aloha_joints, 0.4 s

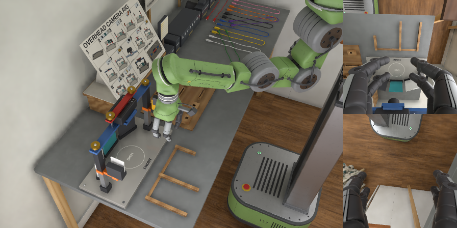R joints 88 -31 5 135 125 141 27, 84 -368 70, 0 0 -100, 98 17 0, 126, tips 18 -74 147, 18 74 147, -18 74 147, -18 -74 147. L joints 45 5 90 19 119 149 -16, 415 534 284, 1 0 -100, 0 100 0, 40, tips 18 28 147, 18 -28 147, -18 -28 147, -18 28 147. Torso joints 727. Base. Camera 103 1176 1133, 29 -61 -73, -90 -43 0
[0.790, 0.082, 1.570, 0.329, 2.085, 2.599, -0.278, 0.32, 0.018, 0.028, 0.147, 0.018, -0.028, 0.147, -0.018, -0.028, 0.147, -0.018, 0.028, 0.147, 1.544, -0.543, 0.085, 2.365, 2.188, 2.454, 0.472, 1.00, 0.018, -0.074, 0.147, 0.018, 0.074, 0.147, -0.018, 0.074, 0.147, -0.018, -0.074, 0.147, 0.727, 0.000, 0.000, 0.000]

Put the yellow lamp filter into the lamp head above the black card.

[0.794, 0.085, 1.571, 0.324, 2.070, 2.611, -0.294, 0.32, 0.018, 0.028, 0.146, 0.018, -0.028, 0.147, -0.018, -0.028, 0.147, -0.018, 0.028, 0.146, 1.546, -0.543, 0.087, 2.364, 2.186, 2.457, 0.468, 1.00, 0.018, -0.074, 0.147, 0.018, 0.074, 0.147, -0.018, 0.074, 0.147, -0.018, -0.074, 0.147, 0.727, 0.000, 0.000, 0.000]
